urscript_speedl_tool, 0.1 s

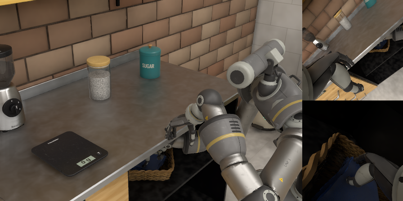R -45 1055 1407, -18 98 5, -95 -19 25, 56, tips 12 26 104, 18 93 102, 3 96 105, -11 94 101, -23 82 89. L 106 631 982, 0 100 0, 76 0 -65, 57, tips 13 -4 104, 18 -74 105, 4 -74 105, -10 -75 102, -23 -76 91. Camera 1093, 0 45 89, 100 -1 0

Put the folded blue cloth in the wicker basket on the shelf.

speedl(in_tool([0.000, 0.000, 0.000, 0.00, 0.00, 0.00]), a=5) # right
rq_move(65) # right
set_thumb([0.000, 0.000, 0.000]) # right
set_index([0.000, 0.000, 0.000]) # right
set_middle([0.000, 0.000, 0.000]) # right
set_ring([0.000, 0.000, 0.000]) # right
set_little([0.000, 0.000, 0.000]) # right
speedl(in_tool([0.000, 0.000, 0.000, 0.00, 0.00, 0.00]), a=5) # left
rq_move(74) # left
set_thumb([0.000, 0.000, 0.000]) # left
set_index([0.000, 0.000, 0.000]) # left
set_middle([0.000, 0.000, 0.000]) # left
set_ring([0.000, 0.000, 0.000]) # left
set_little([0.000, 0.000, 0.000]) # left
